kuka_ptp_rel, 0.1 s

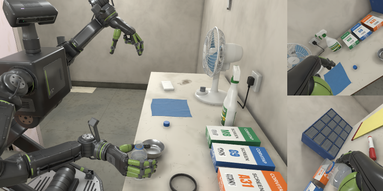R joints 36 64 -60 118 149 69 6, 556 -329 81, 95 31 -3, 31 -95 2, 69, tips 15 5 125, 21 88 126, 4 89 125, -12 89 122, -27 91 108. L joints 132 17 -85 93 95 -97 76, 427 0 330, 0 0 -100, -100 0 0, 96, tips 15 12 123, 23 -106 124, 6 -106 125, -10 -40 66, -21 -39 60. Torso joints 279. Camera 593 -877 540, -10 90 -42, 99 11 1

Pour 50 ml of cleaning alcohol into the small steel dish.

R: PTP_REL {A1 0.08, A2 -0.66, A3 -0.07, A4 -0.86, A5 -0.27, A6 -0.30, A7 0.03}
R: GRIP(56.1)
R: SET_thumb({thumb_x 0.0, thumb_y -8.0, thumb_z 0.2})
R: SET_index({index_x 0.0, index_y 2.2, index_z -0.1})
R: SET_middle({middle_x 0.0, middle_y -3.5, middle_z 0.1})
R: SET_ring({ring_x 0.0, ring_y -3.1, ring_z 0.0})
R: SET_little({little_x 0.0, little_y -4.0, little_z -0.2})
